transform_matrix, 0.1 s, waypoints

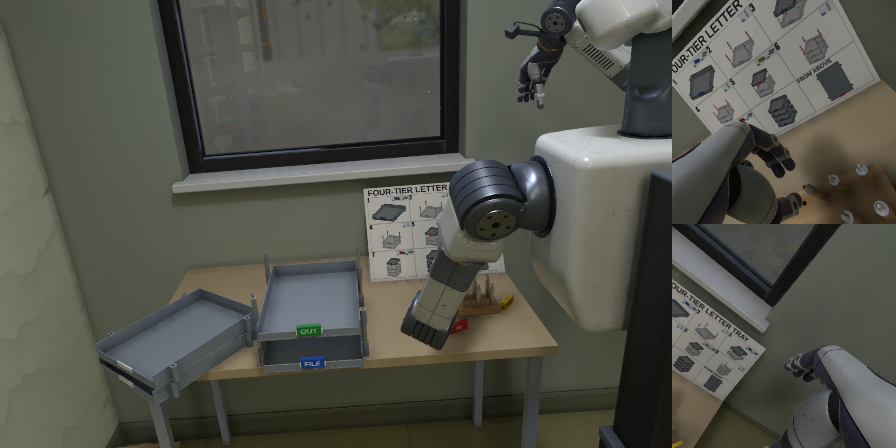R 608 -48 553, 0 0 -100, 100 0 0, 96, tips 15 -12 123, 21 106 124, 4 106 125, -13 107 122, -28 104 102. L 588 129 118, 5 1 -100, -98 -17 -5, 23, tips 15 -28 124, 24 -66 125, 7 -66 126, -10 -40 66, -22 -39 60. Base. Camera -668 455 761, 93 0 -36, -3 -100 -8
right matrix: 0.000 1.000 0.000 0.608 1.000 0.000 0.000 -0.048 0.000 0.000 -1.000 0.553; gripper: 0.096; thumb: 0.015 -0.012 0.123; index: 0.021 0.106 0.124; middle: 0.004 0.106 0.125; ring: -0.013 0.107 0.122; little: -0.028 0.104 0.102
left matrix: 0.169 -0.984 0.050 0.588 -0.986 -0.169 0.014 0.129 -0.006 -0.052 -0.999 0.118; gripper: 0.023; thumb: 0.015 -0.028 0.124; index: 0.024 -0.066 0.125; middle: 0.007 -0.066 0.126; ring: -0.010 -0.040 0.066; little: -0.022 -0.039 0.060
base: 0.000 0.000 0.000

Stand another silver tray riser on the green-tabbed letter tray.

right matrix: 0.000 1.000 0.000 0.608 1.000 0.000 0.000 -0.047 0.000 0.000 -1.000 0.553
left matrix: 0.168 -0.985 0.051 0.587 -0.986 -0.167 0.009 0.125 0.000 -0.052 -0.999 0.104; gripper: 0.025; thumb: 0.015 -0.027 0.124; little: -0.021 -0.039 0.060
